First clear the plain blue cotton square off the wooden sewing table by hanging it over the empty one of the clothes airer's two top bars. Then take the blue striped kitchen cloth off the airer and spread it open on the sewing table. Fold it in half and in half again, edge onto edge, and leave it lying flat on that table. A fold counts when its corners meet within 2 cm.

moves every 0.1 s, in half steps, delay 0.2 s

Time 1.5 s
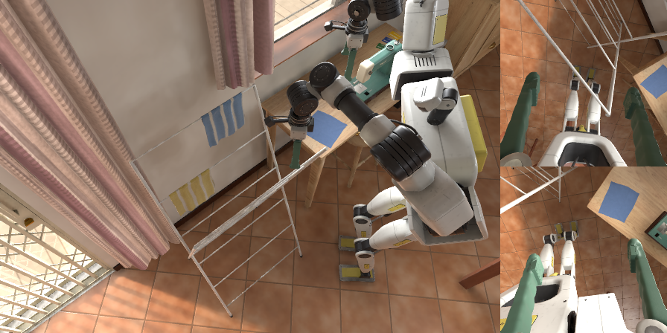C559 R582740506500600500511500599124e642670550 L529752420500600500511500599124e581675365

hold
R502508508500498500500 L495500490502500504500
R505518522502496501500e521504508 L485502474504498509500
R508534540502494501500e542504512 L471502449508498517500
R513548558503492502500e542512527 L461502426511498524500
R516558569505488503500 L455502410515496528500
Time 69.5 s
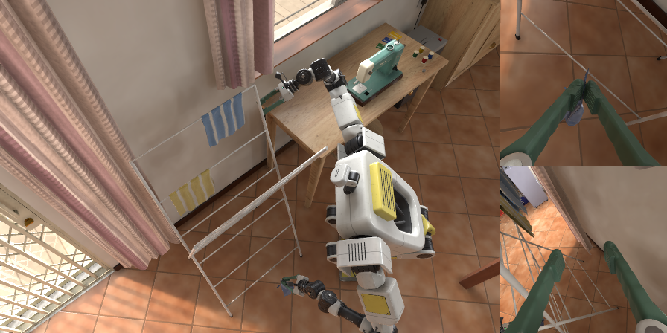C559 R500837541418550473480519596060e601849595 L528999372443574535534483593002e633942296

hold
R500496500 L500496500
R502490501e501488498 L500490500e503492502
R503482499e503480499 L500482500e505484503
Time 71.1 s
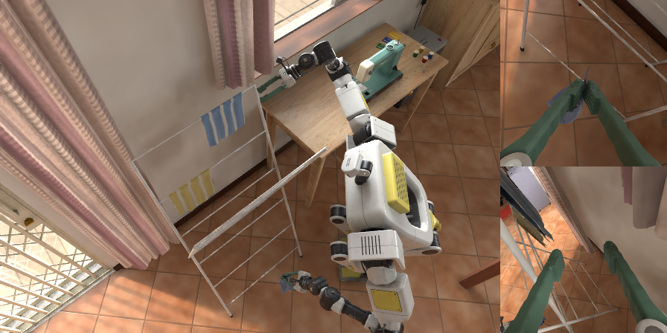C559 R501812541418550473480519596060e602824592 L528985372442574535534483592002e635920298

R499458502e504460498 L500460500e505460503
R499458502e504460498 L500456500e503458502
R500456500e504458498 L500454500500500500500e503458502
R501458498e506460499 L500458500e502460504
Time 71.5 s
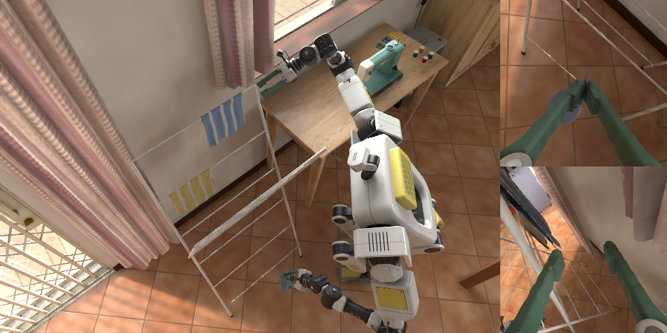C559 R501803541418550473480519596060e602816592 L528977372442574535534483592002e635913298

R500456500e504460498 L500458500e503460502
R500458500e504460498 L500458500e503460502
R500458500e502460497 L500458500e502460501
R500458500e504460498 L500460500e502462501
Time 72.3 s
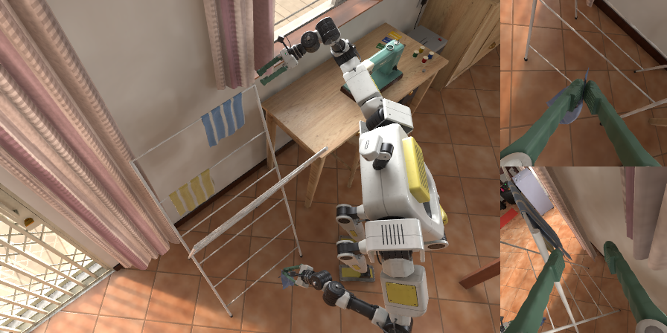C559 R501784541418550473480519596060e603796590 L528957372442574535534483592002e636894300

R500458500e502460497 L500458500e502462501
R500458500e502460497 L500458500e500462500
R499460502e504462498 L499460502e500464500
R499462502e504464498 L500462500e502464501
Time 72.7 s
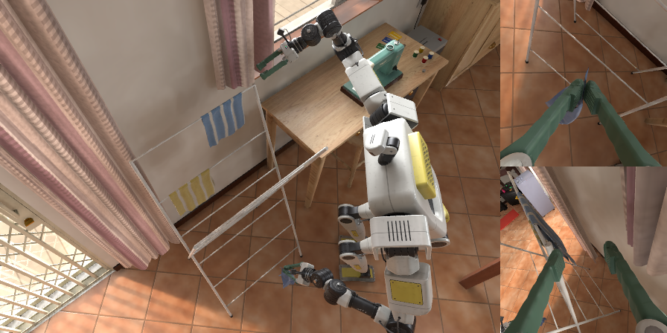C559 R501775541418550473480519596060e604787589 L528948372442574535534483593002e636886300

R500460500e504462498 L500460500e502464501
R500458500e502460497 L500458500e500464500
R500460500e502462497 L500462500e500464500
R498462499e502462497 L498462499e500464500
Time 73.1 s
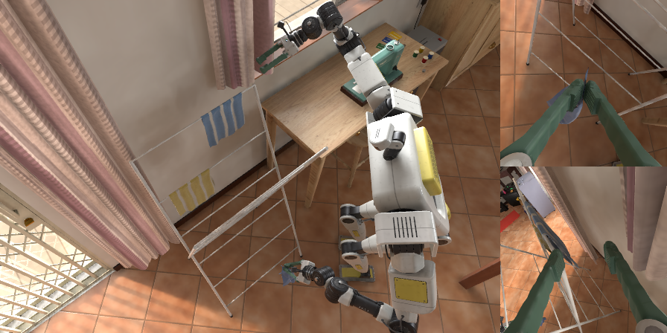C559 R501767541418550473480519596060e604780588 L528941372442574535534483592002e636880300

R498460499e502462497 L498460499e502464501
R500458500e502460497 L500458500e500464500
R500460500e504462498 L500460500e500464500
R500462500e502462497 L500460500e502464501
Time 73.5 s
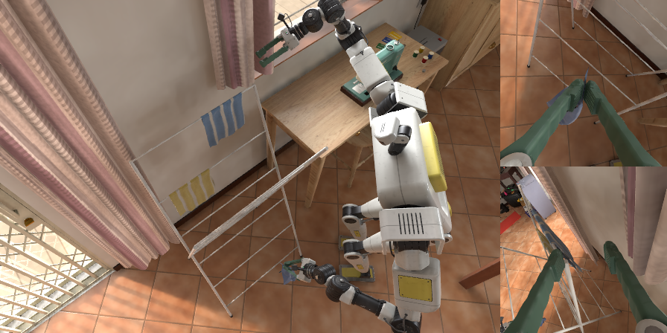C559 R501757541418550473480519596060e604769587 L527931372442574535534483592002e636870300

R500460500e502462497 L500460500e502462501
R500458500e502460497 L500458500e502462501
R500458500e502460497 L500458500e502462501
R500460500e502460497 L500460500e501462503
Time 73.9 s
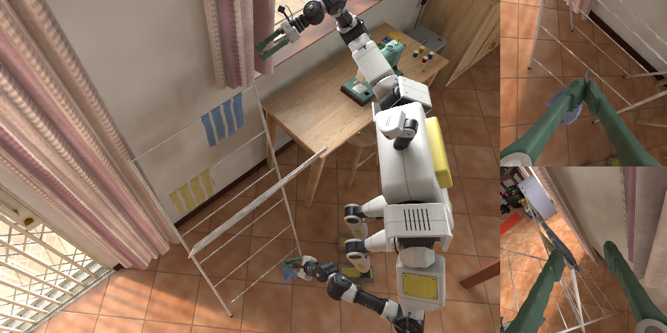C559 R501749541418550473480519596060e605761587 L527922372442574535534483592002e637862300

R500464500e504462498 L502464501e502462504
R500470500e507466500 L502470501e504464505
R499476502e506472501 L502476501e505470508
R499484502e503480499 L502484501e504478505
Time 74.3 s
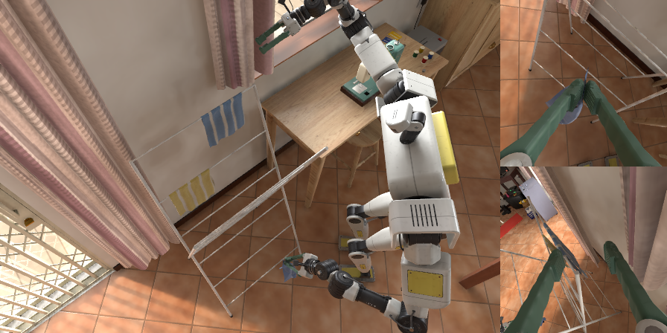C559 R501740541418550473480519596060e606752586 L528913372442574535534483592002e637854301

R497492501e500490500 L502490501e502488504
L501496498e502496501
R500498500
hold
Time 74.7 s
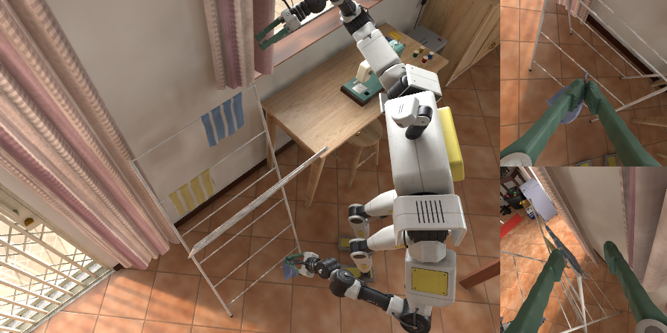C559 R500738541418550473480519596060e606750586 L528911372442574535534483592002e638851302

hold
R500494500 L499496502
R503482499e501486498 L497484501e500492504
R506462499e504468498 L494464501e501478510
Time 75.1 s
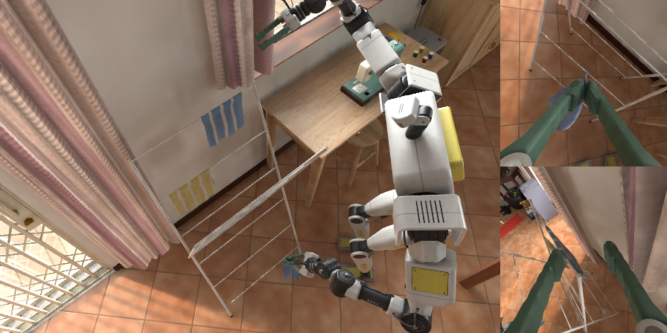C559 R500738541418550473480519596060e606750586 L528911372442574535534483592002e638851302

R506446499501500503500e505454496 L493448500e501464510
R504442498e503450492 L496444500500500500500e502458508
R503444499e499450490 L500446500e503456507
R500452500e501454491 L500454500e505458508
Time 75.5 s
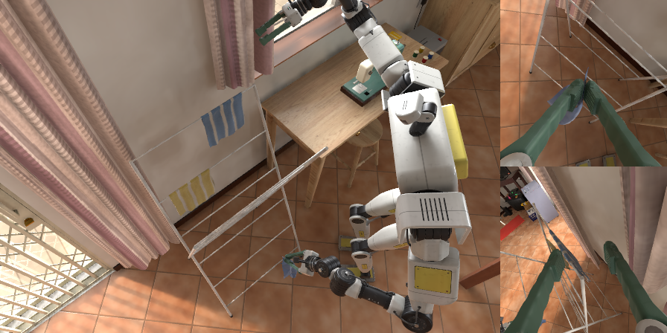C559 R501730541417549473480519596060e606744586 L527903372442573535534483592002e638846304

R496468502e504462493 L503466499e508460510
R493490500499500497500e507474497 L507486500e513468513
R493506500 L509502501499500497500e510486511
R496510502
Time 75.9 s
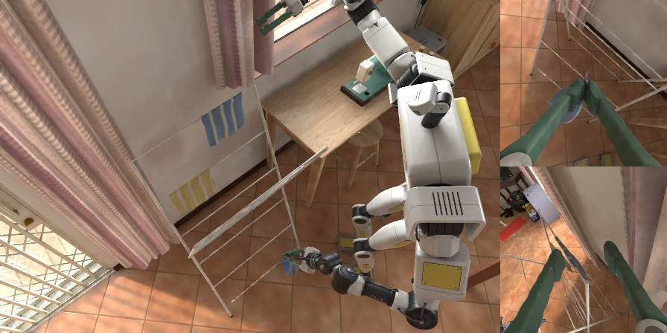C559 R501719541417550473480519596060e607732584 L527893372442573535534483592002e640836306

hold
hold
hold
hold
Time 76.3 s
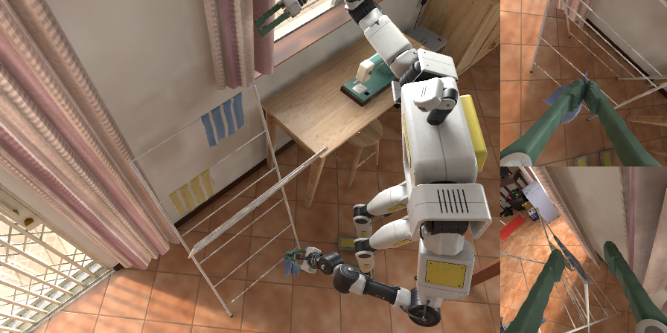C559 R500721541418550473480519596060e608733584 L528894372443574535534483593002e640836307

hold
R500498500
hold
hold
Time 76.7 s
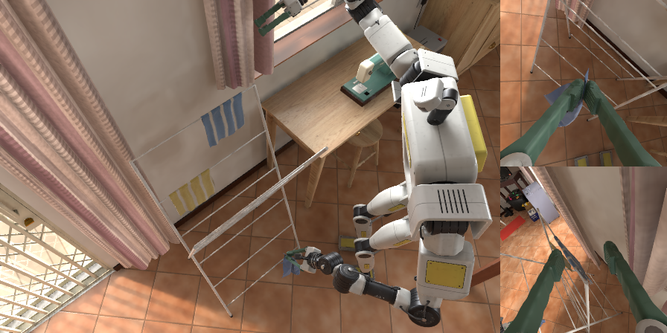C559 R500721541418550473480519596060e608733584 L528894372443574535534483592002e640835307

hold
hold
hold
hold
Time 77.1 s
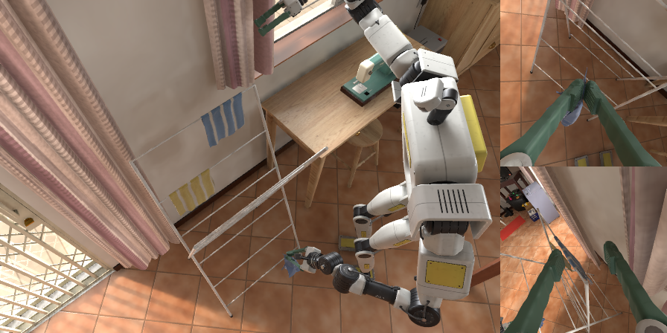C559 R500721541418550473480519596060e608733584 L528894372443574535534483592002e640835307

hold
hold
hold
hold
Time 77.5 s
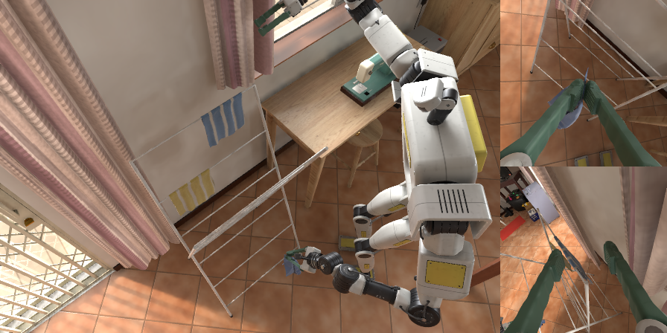C559 R500721541418550473480519596060e608733584 L528894372443574535534483592002e640835307

hold
hold
hold
hold
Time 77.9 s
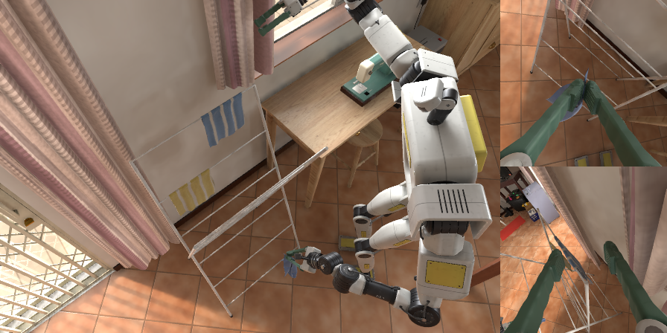C559 R500721541418550473480519596060e608733584 L528894372443574535534483592002e640835307

hold
hold
hold
hold
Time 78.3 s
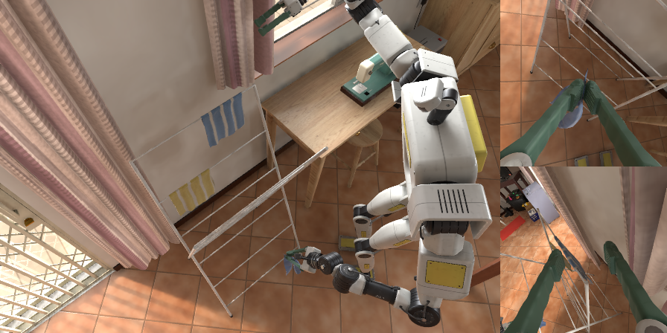C559 R500721541418550473480519596060e608733584 L528894372443574535534483592002e640835307

hold
hold
hold
hold
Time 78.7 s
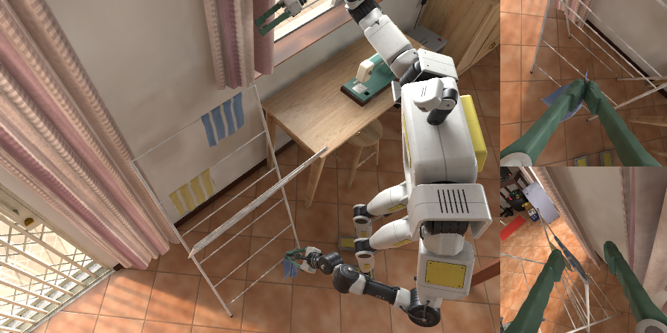C559 R500721541418550473480519596060e608733584 L528894372443574535534483592002e640835307

hold
hold
hold
hold
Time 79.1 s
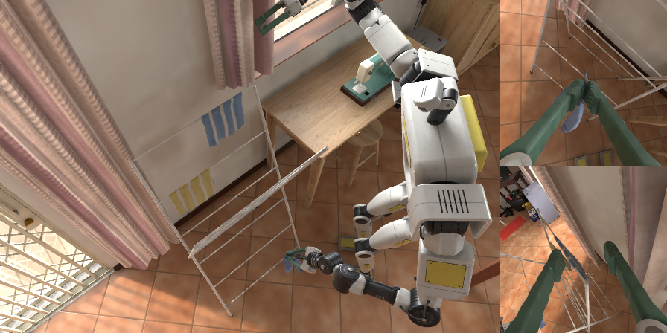C559 R500721541418550473480519596060e608733584 L528894372443574535534483592002e640835307

hold
hold
hold
hold
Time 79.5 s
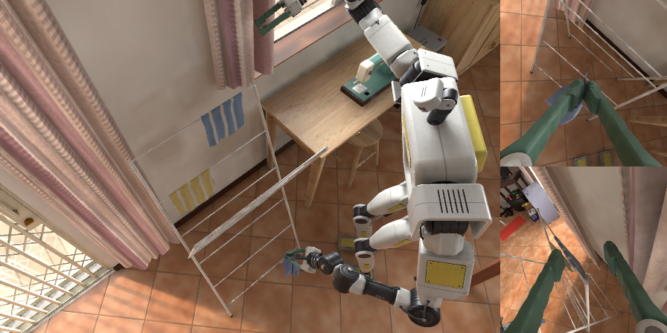C559 R500721541418550473480519596060e608733584 L528894372443574535534483592002e640835307

hold
hold
hold
hold
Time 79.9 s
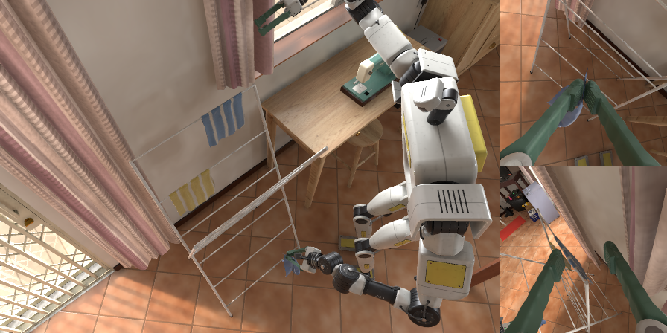C559 R500721541418550473480519596060e608733584 L528894372443574535534483592002e640835307

hold
hold
hold
hold
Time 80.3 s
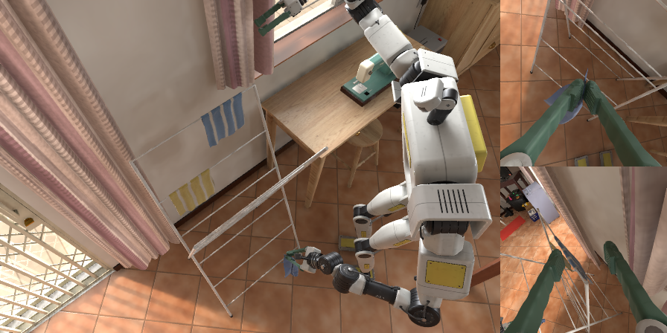C559 R500721541418550473480519596060e608733584 L528894372443574535534483592002e640835307

hold
hold
hold
hold
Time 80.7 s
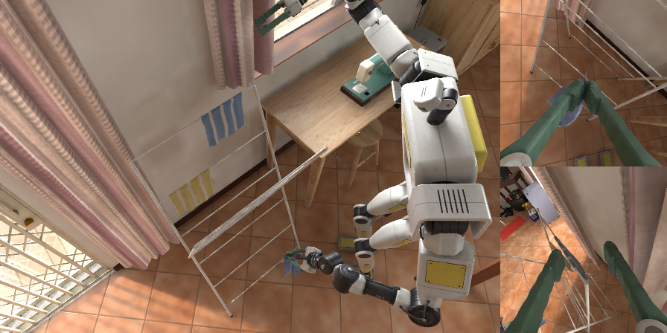C559 R500721541418550473480519596060e608733584 L528894372443574535534483592002e640835307

hold
hold
hold
hold
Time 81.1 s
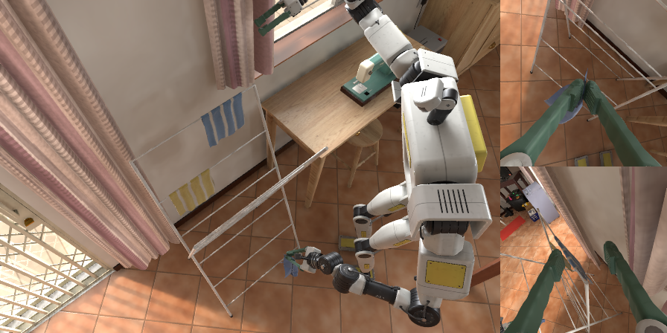C559 R500721541418550473480519596060e608733584 L528894372443574535534483592002e640835307

hold
hold
hold
hold
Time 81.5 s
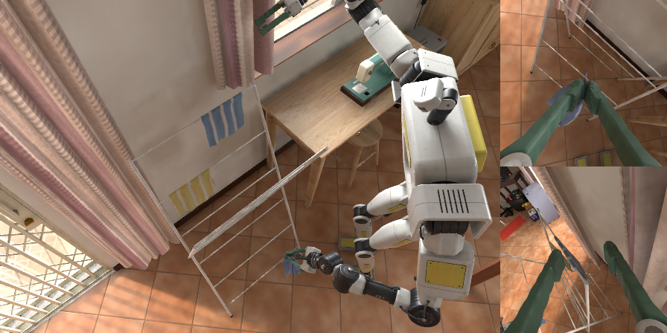C559 R500721541418550473480519596060e608733584 L528894372443574535534483592002e640835307

hold
hold
hold
hold
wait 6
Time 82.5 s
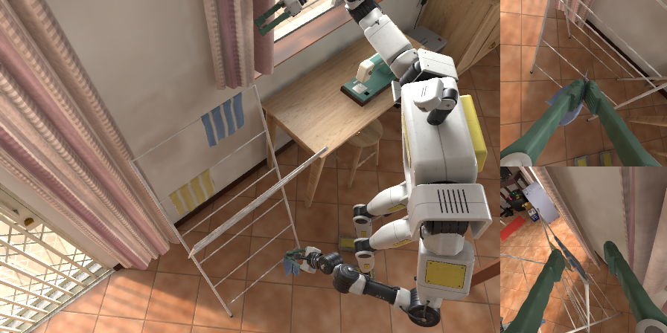C559 R500720541418550473480519596060e608733584 L528894372443574535534483592002e640835307

hold
hold
hold
hold
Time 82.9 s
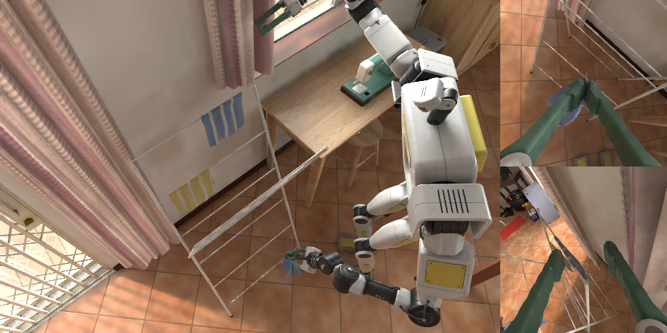C559 R500720541418550473480519596060e608733584 L528894372443574535534483592002e640835307

hold
hold
hold
hold
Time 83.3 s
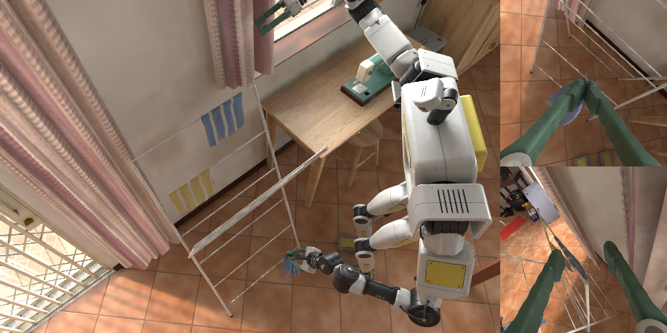C559 R500720541418550473480519596060e608733584 L528894372443574535534483592002e640835307

hold
hold
hold
hold
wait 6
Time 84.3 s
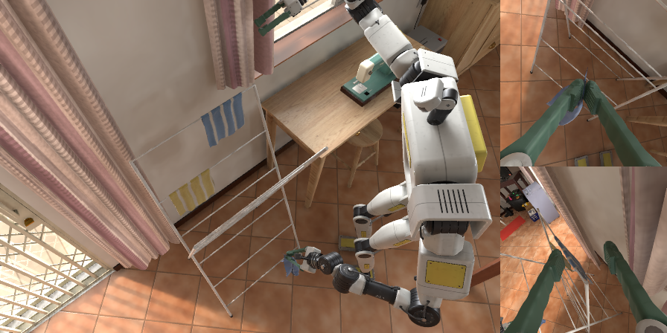C559 R500720541418550473480519596060e608733584 L528894372443574535534483592002e640835307

hold
hold
L498498499
L496482495499500502500
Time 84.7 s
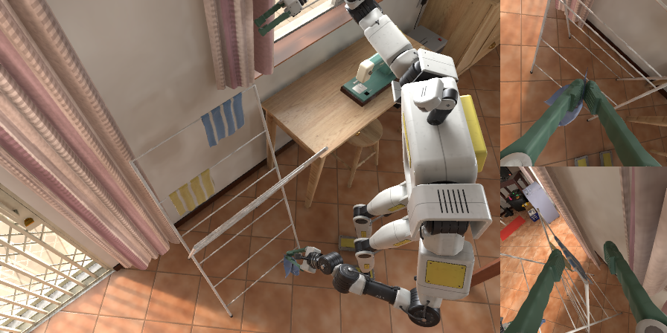C559 R500720541418550473480519596060e608733584 L528894372443574535534483592002e640835307

L492462490
L486438484498498503500
L481418478500498504500
L479404477497500505500
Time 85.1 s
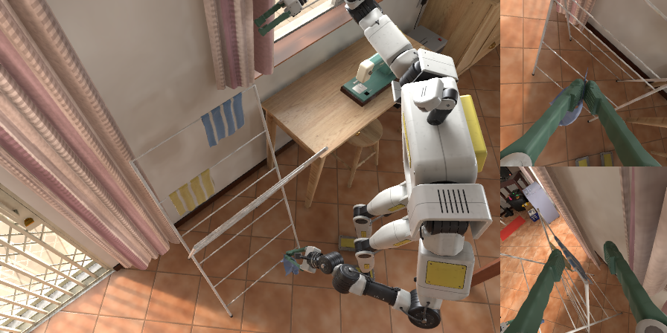C559 R500720541418550473480519596060e608733584 L526885370441573534533484593002e639834304

L475398475497500505500
L475396475497500505500
L477394473497500505500
L477394473498498503500
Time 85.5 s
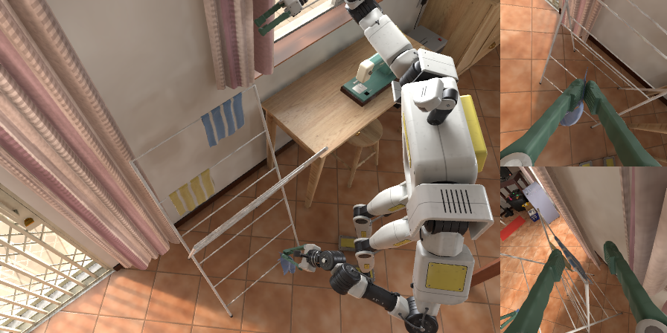C559 R500720541418550473480519596060e608733584 L521864365437571532533488593002e629827295

L475396475498498503500
L475396475497500505500
L475394475497500505500e430398439
L475394475497500505500e435374434
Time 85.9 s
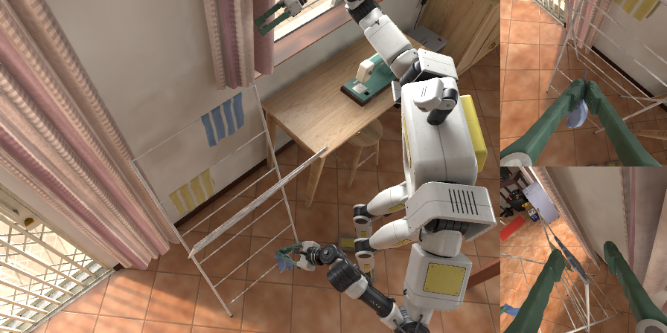C559 R500721541418550473480519596060e608733584 L516841359434569529533491594002e614814286

L475394472499500506500e449390454
L477394473500500504500
L477396476498500503500
L478400479497498505500
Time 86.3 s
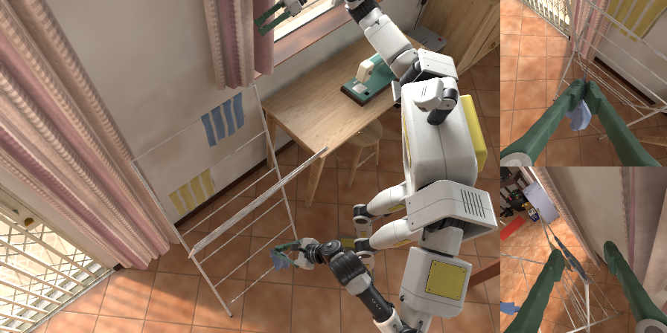C559 R500721541418550473480519596060e608733584 L511818353431567528532494594002e601792276

L481408481497498505500e462444497
L482416487499498506500e472434492
L485422490500498504500e481428488
L488428493500498504500e488430490
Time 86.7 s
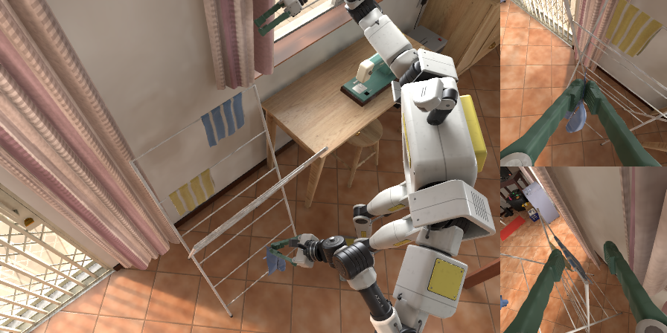C559 R500721541418550473480519596060e607733584 L507797349428564525531497595002e593778274

L490430494500498504500e491432492
L490436496500498504500e492436495
L490436496500498504500e492440497
L491438499500498504500e494440499
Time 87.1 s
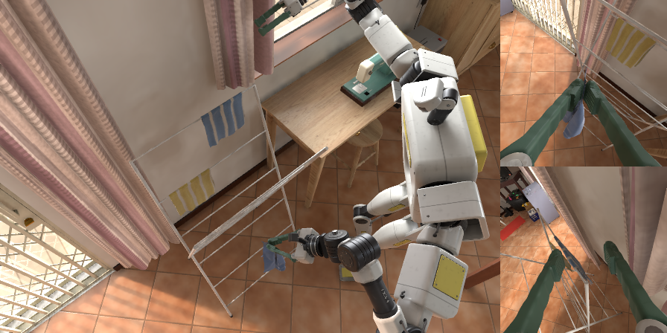C559 R500721541418550473480519596060e608733584 L504782348425562524529499596002e591763273

L493440500e496442500
L493440500501498503500e496444502
L494442501500498504500e497446505
L493442503500496504500e498446503
